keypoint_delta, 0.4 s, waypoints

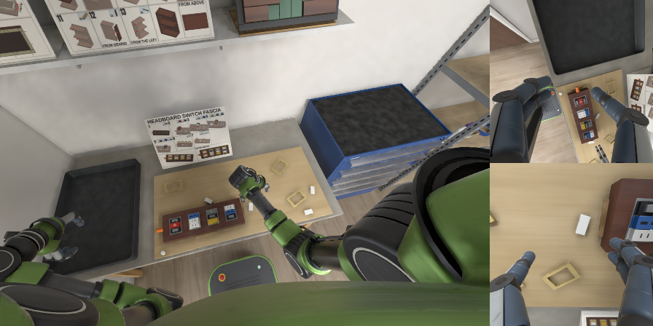R 50 909 364, 0 100 -2, -94 -1 -35, 112, tips 0 -65 146, 12 64 146, -12 64 146. L -523 630 115, -19 97 16, 9 -14 99, 59, tips 0 39 145, 12 -38 147, -12 -38 146. Base. Head -14 59. Camera 1010, 0 86 51, 100 0 0

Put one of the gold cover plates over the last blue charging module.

R680501518493499530509501477t500500500i500499501m500500500 L500500500t500500500i500500500m500500500 B500500500 E501500
